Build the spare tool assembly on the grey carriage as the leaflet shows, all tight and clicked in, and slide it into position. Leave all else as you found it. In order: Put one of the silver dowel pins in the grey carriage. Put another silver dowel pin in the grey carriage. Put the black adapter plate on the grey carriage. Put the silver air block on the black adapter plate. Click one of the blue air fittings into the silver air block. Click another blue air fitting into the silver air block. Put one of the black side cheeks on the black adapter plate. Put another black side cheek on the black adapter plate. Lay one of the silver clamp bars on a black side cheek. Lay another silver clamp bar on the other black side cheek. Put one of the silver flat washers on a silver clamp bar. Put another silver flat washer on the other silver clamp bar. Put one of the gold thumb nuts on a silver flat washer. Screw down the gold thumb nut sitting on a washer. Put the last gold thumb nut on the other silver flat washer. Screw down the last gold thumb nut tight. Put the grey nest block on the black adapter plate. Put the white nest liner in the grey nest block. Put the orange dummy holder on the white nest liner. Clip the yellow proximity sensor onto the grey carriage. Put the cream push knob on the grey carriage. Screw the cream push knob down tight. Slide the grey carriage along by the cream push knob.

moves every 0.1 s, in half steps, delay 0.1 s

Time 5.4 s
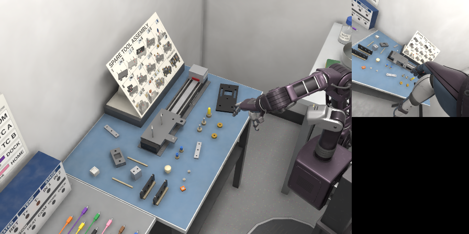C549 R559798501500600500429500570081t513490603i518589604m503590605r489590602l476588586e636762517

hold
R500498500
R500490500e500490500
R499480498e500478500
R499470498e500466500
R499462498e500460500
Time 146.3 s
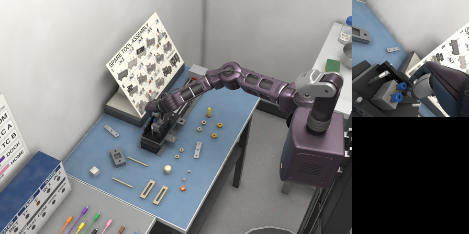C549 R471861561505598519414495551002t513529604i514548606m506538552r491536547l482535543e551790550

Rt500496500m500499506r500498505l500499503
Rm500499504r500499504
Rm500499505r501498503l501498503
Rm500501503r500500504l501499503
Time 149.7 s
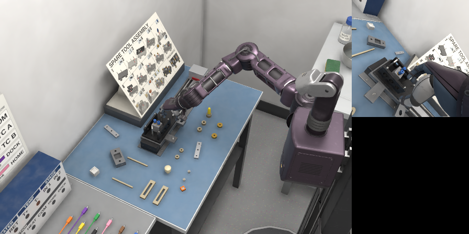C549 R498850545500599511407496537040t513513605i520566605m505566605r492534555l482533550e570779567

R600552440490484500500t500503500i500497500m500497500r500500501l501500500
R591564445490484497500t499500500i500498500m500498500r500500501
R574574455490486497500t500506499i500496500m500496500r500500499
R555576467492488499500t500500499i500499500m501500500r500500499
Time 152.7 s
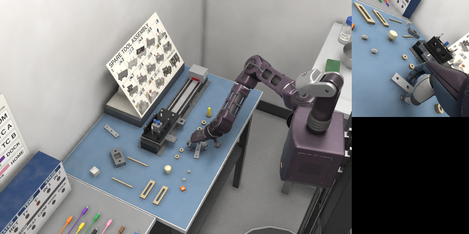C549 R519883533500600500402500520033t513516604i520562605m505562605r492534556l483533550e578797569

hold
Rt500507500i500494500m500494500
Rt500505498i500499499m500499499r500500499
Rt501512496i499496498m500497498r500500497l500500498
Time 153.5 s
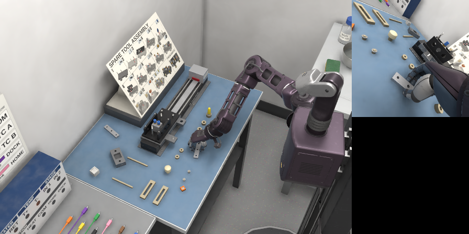C549 R519883533500600500402500520015t513527604i520554605m505554604r492534553l482533547e578797569

R499482498r500500498l501500498
R500478497r500500498l500500498
R500476497
R502480499t502517494r500500498l500500498e501484504
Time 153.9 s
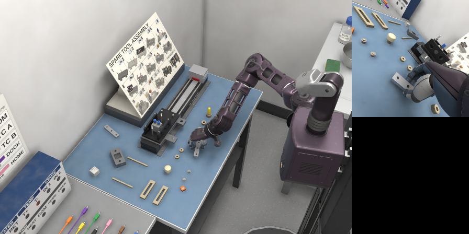C549 R519879533500600500402500520015t513526604i520554605m505554605r492534550l482533545e579795570

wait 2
Rr500501499l500501499
hold
R499496496500498500500
R490488480500490500500
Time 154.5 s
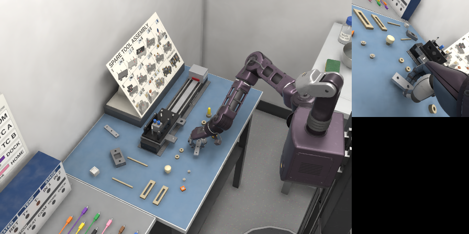C549 R519877533500600500402500520015t513526604i520554605m505554605r492534548l482534543e579794570

R481480462500480500500r499501499l500501500
R471472441500470500500
R466466431500464500500
R463462430500462500500e452472479
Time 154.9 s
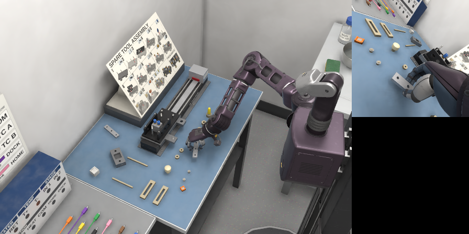C549 R514872523500600500400500502015t513526604i520554605m505554605r491535548l482535543e573791567

R464462432500462500500e449466475
R469466438500466500500e455468476
R474472445500472500500e465476479
R479478456500478500500e471482481
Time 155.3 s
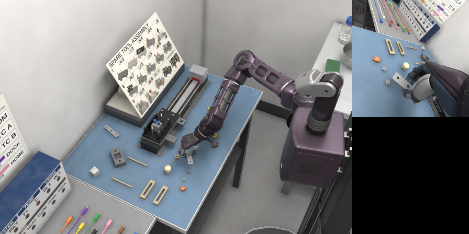C549 R508867512501600500402501480015t513526604i520554605m505554605r491535548l482535543e563786563

R484482465498482501500e474482482
R492490479
R496494491500496500500
hold
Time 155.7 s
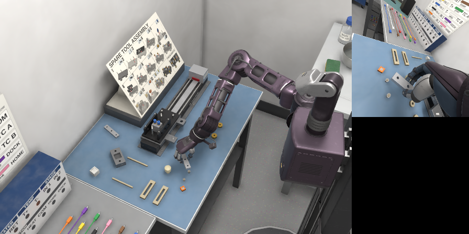C549 R505864507500600500405500470015t513526604i520554605m505554605r491535548l482535543e560783560

R502498499
hold
R502498499 B502498502
B509491507
B518482515
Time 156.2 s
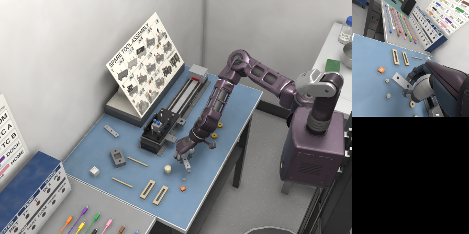C549 R504863507500600500405500469015t513526604i520554605m505554605r491535548l482535543e558783561

B528472524
R493504505500500500500 B537465530
B544459535
B547456538
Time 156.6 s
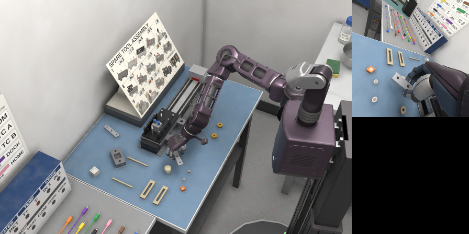C549 R490863514500600500407500462015t513526604i520554605m505554605r491535548l482535543e539783572

B549454541
B548455540
B545457537
B539463532
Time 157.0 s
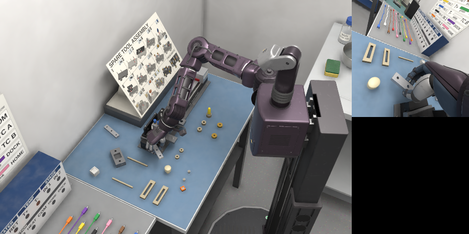C549 R471864521500600500412500453015t513526604i520554605m505554605r491535548l482535543e512783584

B532469526
B522479518
R507496495 B512488510
hold
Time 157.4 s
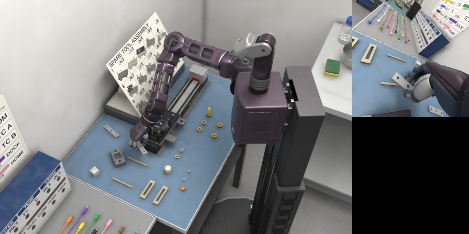C549 R457864525500600500415500447015t513526604i520554605m505554605r491535548l482535543e497783590

hold
hold
hold
hold
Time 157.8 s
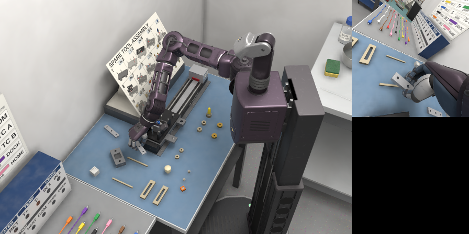C549 R457863524500600500415500447015t513526604i520554605m505554605r491535548l482535543e497783590

hold
hold
hold
R513484510500490500500
